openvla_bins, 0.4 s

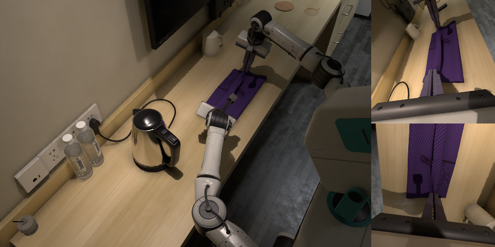R 256 -236 1440, -5 51 86, -84 -48 24, 3. L 107 -51 1288, 3 -19 98, 88 47 6, 3. Camera 1739, -5 -66 -75

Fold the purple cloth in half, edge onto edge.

116 132 145 131 127 129 0 116 131 144 134 125 127 2
